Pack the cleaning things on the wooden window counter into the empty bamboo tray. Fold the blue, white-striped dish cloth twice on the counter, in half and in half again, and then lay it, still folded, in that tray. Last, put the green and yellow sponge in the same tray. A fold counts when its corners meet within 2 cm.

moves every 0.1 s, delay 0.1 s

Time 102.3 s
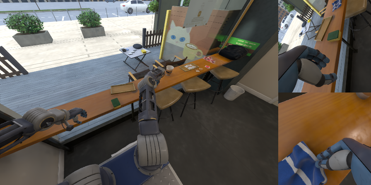C546 R544674448452587488567545559018t513525606i518556608m503556607r488558604e512602366 L419631320500600500477500403028t512481604i518440605m503441605r490440602e391559220 E472546

R498492498503503485500m500509499r502507499
R496487498503503484500i500504499m500505499
R494484497503503484500
R491484495503503484500
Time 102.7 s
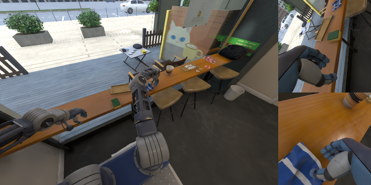C546 R543671448472596494578526557044t513511605i518567606m503567605r490567603e498600364 L419631320500600500477500403028t512481604i518440605m503441605r490440602e391559220 E472546

R485487492503503485500e458505489
R478491490502502487500e456508485
R474493488502502488500
R474494487502502490500
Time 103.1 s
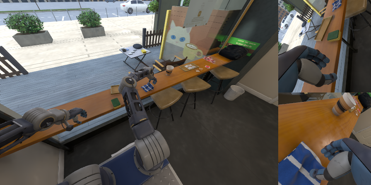C546 R536666445492600499583507555044t513511605i518568605m503568605r490568603e480601358 L419631320500600500477500403028t512481604i518440605m503441605r490440602e391559220 E472546

R483496491501501494500
hold
hold
hold
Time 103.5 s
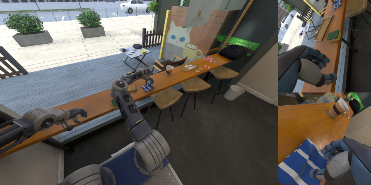C546 R531665442500600500584500554044t513511605i518568605m503568605r490568603e474603355 L419631320500600500477500403028t512481604i518440605m503441605r490440602e391559220 E472546

hold
hold
R501500500
hold
R501500499
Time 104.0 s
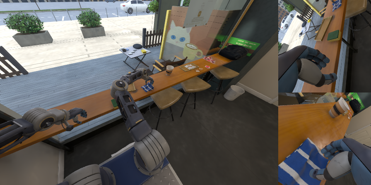C546 R531665443500600500584500554044t513511605i518568605m503568605r490568603e474603355 L419631320500600500477500403028t512481604i518440605m503441605r490440602e391559220 E472546

hold
hold
R501508499
R501518498
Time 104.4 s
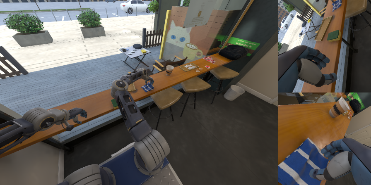C546 R531665443500600500584500554044t513511605i518568605m503568605r490568603e474603355 L419631320500600500477500403028t512481604i518440605m503441605r490440602e391559220 E472546

R501521498
R501519498501500499500
R501516499
R501512499
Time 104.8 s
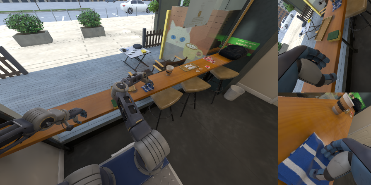C546 R531674442501600501584499554044t513511605i518568605m503568605r490568603e474607356 L419631320500600500477500403028t512481604i518440605m503441605r490440602e391559220 E472546

R501506499
hold
Rt499501500
hold
R500501499500501500500
R498500498500507500500
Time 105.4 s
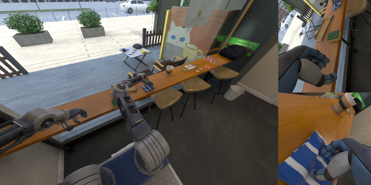C546 R531676442501600501585499553044t513511605i518568605m503568605r490568603e474609356 L419631320500600500477500403028t512481604i518440605m503441605r490440602e391559220 E472546

R495500498500513500500
R493500498500516500500
R493500498500517500500
R494500498500517500500t501499499
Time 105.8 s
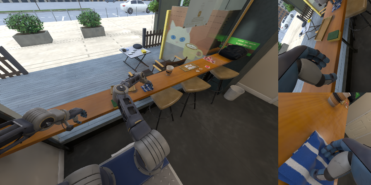C546 R529676442500600501593499537043t512512605i518568605m503568605r490568603e474613356 L419631320500600500477500403028t512481604i518440605m503441605r490440602e391559220 E472546

R494499498500516500500
R494500497500516500500t502499500
R494500498500517500500
R494499498500517500500
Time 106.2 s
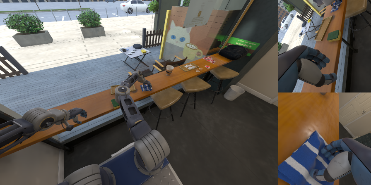C546 R526676441501600501599499513044t513511604i518568605m503568605r490568603e477617357 L419631320500600500477500403028t512481604i518440605m503441605r490440602e391559220 E472546

R494500498500516500500
R493500498500516500500
R494500498499515500500
R497500498499509500500t500499500
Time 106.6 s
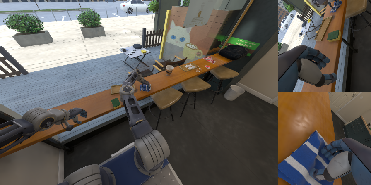C546 R523676441501600500599499486044t513512604i518568605m503568605r490568603e486620362 L419631320500600500477500403028t512481604i518440605m503441605r490440602e391559220 E472546

hold
hold
hold
R500493499t500504500i500495500m500495500r500495500
R500485499t500505500
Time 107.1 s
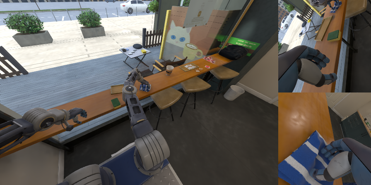C546 R523676441501600500599499483044t513511604i518568605m503568605r490568603e488620362 L419631320500600500477500403028t512481604i518440605m503441605r490440602e391559220 E472546

R501478500501500500500i500495500m500495500r500495499
R501475500501499500500t500504500i500495500m500495500r500495499
R502481499500492500500t499504500i500496500m500496500
R503488498500485500500i500497500m500497500
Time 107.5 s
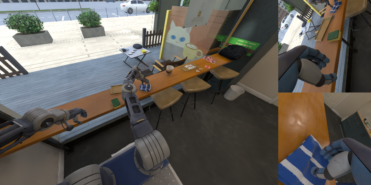C546 R523669441501600500599499484033t513516604i518562605m503562605r490562602e486616362 L419631320500600500477500403028t512481604i518440605m503441605r490440602e391559220 E472546

R503495498500482500500t500502500i500498500m500499500
R503497498500481500500t501507499i500495499m500498500e477496489
R504499498500481500500t500501500i500499500m500499500
R504499499500481500500i500501500
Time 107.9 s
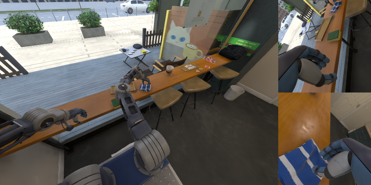C546 R524666440501600500599499512023t513522604i518556605m504558605r490560602e474611356 L419631320500600500477500403028t512481604i518440605m503441605r490440602e391559220 E472546

R504500499500481500500m500501500
R503499498501482500500
R503499498501482500500
R503499499500481500500
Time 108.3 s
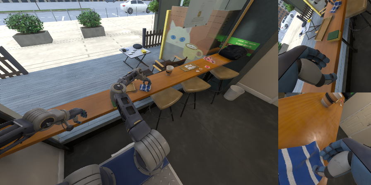C546 R525666440501600501592499539026t513520604i518558605m504559605r490560602e470605353 L419631320500600500477500403028t512481604i518440605m503441605r490440602e391559220 E472546

R504499498500481500500
R504499498500481500500
R504499498500481500500
R504499499500482500500
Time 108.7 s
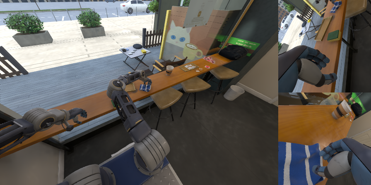C546 R527666440501600501577499564026t513520604i518558605m504559605r490559602e472595352 L419631320500600500477500403028t512481604i518440605m503441605r490440602e391559220 E472546

R504499499500482500500
R504499498500481500500
R504499498500481501500
R504499499500481501500
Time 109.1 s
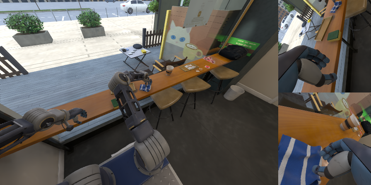C546 R528666439501600501560499580026t513520604i518558605m504559605r490559602e478585352 L419631320500600500477500403028t512481604i518440605m503441605r490440602e391559220 E472546

R504499499500481500500
R503499498500481500500e547474501
R503499498500481500500
R504499498500480500500
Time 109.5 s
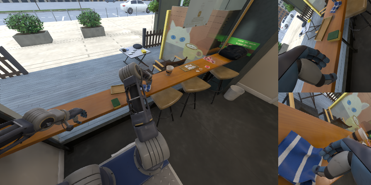C546 R529666439500600500535499594026t513520604i518558605m504559605r490559602e497572353 L419631320500600500477500403028t512481604i518440605m503441605r490440602e391559220 E472546

R504498499500480501500
R504498499500481501500
R503498499501481500500
R503499498501481500500
